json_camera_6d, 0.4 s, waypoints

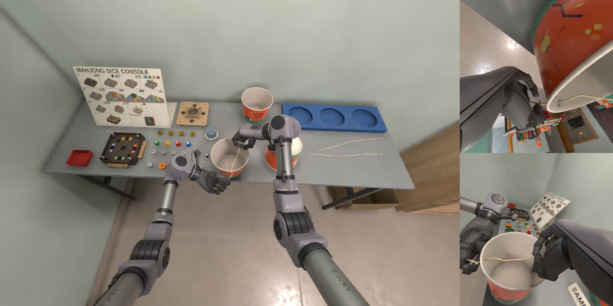R 37 -26 735, -38 57 73, -82 -57 2, 0, tips 13 42 108, 21 48 109, 5 45 62, -12 43 56, -28 40 51. L 4 122 721, 96 12 -25, -14 -59 -80, 5, tips 16 -32 108, 22 -61 109, 5 -43 74, -11 -40 66, -27 -38 60. Base. Head 0 62. Camera 1596, 0 -47 -88
{"right": {"position": [0.037, -0.026, 0.735], "rotation": [-0.429, 0.585, -0.688, -0.818, -0.574, 0.022], "gripper": 0.000, "thumb": [0.013, 0.042, 0.108], "index": [0.021, 0.048, 0.109], "middle": [0.005, 0.045, 0.062], "ring": [-0.012, 0.043, 0.056], "little": [-0.028, 0.040, 0.051]}, "left": {"position": [0.004, 0.122, 0.721], "rotation": [0.245, -0.800, 0.547, -0.137, -0.587, -0.798], "gripper": 0.005, "thumb": [0.016, -0.032, 0.108], "index": [0.022, -0.061, 0.109], "middle": [0.005, -0.043, 0.074], "ring": [-0.011, -0.040, 0.066], "little": [-0.027, -0.038, 0.060]}, "base": [0.000, 0.000, 0.000], "head": [0.001, 1.083]}

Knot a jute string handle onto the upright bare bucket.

{"right": {"position": [0.031, -0.021, 0.742], "rotation": [-0.423, 0.591, -0.687, -0.834, -0.551, 0.040], "gripper": 0.000, "thumb": [0.016, 0.049, 0.105], "index": [0.020, 0.042, 0.105], "middle": [0.005, 0.045, 0.062], "ring": [-0.012, 0.043, 0.056], "little": [-0.027, 0.039, 0.051]}, "left": {"position": [-0.003, 0.124, 0.721], "rotation": [0.245, -0.800, 0.547, -0.137, -0.587, -0.798], "gripper": 0.004, "thumb": [0.016, -0.033, 0.108], "index": [0.022, -0.061, 0.110], "middle": [0.005, -0.043, 0.074], "ring": [-0.012, -0.040, 0.065], "little": [-0.027, -0.038, 0.059]}, "base": [0.000, 0.000, 0.000], "head": [0.002, 1.083]}
